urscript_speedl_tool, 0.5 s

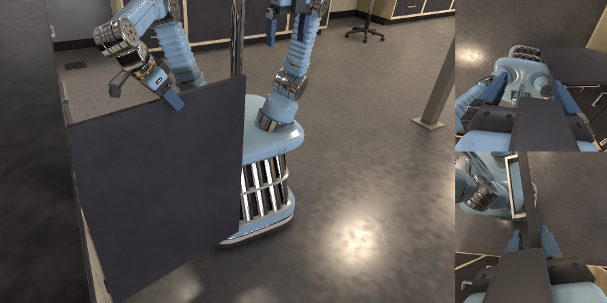R -140 401 794, 42 84 34, 63 0 -78, 42. L 167 274 933, 0 100 0, -90 0 -44, 94. Camera 1203, 1 58 82, 100 -1 0

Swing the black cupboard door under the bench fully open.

speedl(in_tool([0.007, 0.009, -0.012, -0.03, -0.02, 0.02]), a=5) # right
rq_move(65) # right
speedl(in_tool([0.000, 0.000, 0.000, 0.00, 0.00, 0.00]), a=5) # left
rq_move(0) # left
